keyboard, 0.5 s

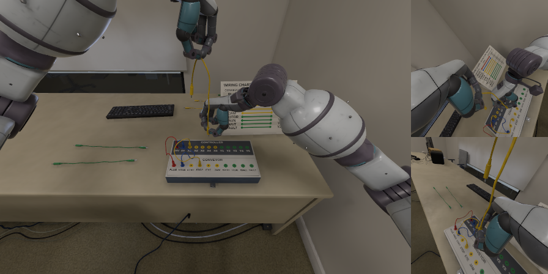R 11 376 403, -30 94 -19, -56 -1 83, 0, tips 24 43 133, 27 69 135, 9 54 83. L -16 132 419, 1 100 0, -58 0 -81, 0, tips 24 -48 134, 28 -65 136, 9 -55 79. Base. Head 0 45. Camera 630, 0 71 71, 100 0 0

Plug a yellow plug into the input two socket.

R> d19 r41 s7 i1 q2 middle 0 1 -4 L> a18 f15 w2 k2 l3
